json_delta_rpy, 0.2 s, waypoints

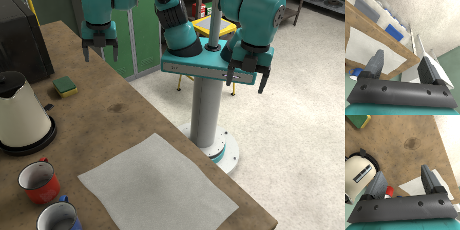R 632 -278 231, -1 -11 -99, -44 89 -10, 75. L 671 167 237, 9 -3 -100, 12 99 -2, 75. Camera 1313 131 679, -71 -19 -68, -26 97 0

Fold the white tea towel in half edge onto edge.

{"right": {"position": {"x": 30.7, "y": 4.8, "z": -6.1}, "rotation": {"roll": -3.2, "pitch": 1.1, "yaw": 13.5}, "grip": 0.74}, "left": {"position": {"x": 3.2, "y": -29.8, "z": -5.1}, "rotation": {"roll": -0.7, "pitch": -2.8, "yaw": -3.5}, "grip": 0.73}}
